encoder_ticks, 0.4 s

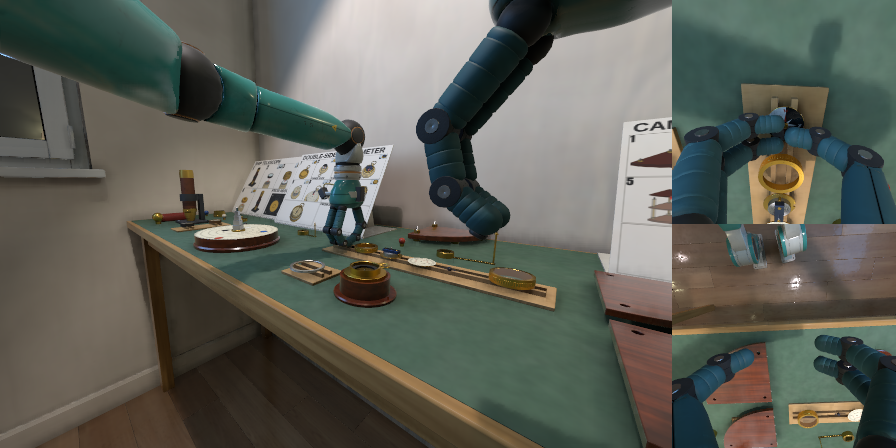R joints 131 40 -72 123 107 -88 31, 317 20 133, 0 0 -100, 15 99 0, 57, tips 0 -38 136, 12 37 137, -12 37 137. L joints 108 65 -81 64 -82 82 14, 641 333 12, 0 0 -100, 99 -16 0, 0, tips 0 9 129, 12 -8 131, -12 -8 131. Torso joints 355. Base. Camera 169 51 154, 82 54 -17, 55 -83 0
3535,2508,1225,3448,3265,1051,2396,57,0,-38,136,12,37,137,-12,37,137,3276,2787,1122,2776,1110,2982,2202,0,0,9,129,12,-8,131,-12,-8,131,355,0,0,2048

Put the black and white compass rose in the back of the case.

3535,2508,1226,3449,3265,1051,2396,57,0,-38,136,12,36,137,-12,36,137,3280,2789,1123,2778,1111,2987,2203,0,0,7,128,12,-5,129,-12,-4,129,355,0,0,2048
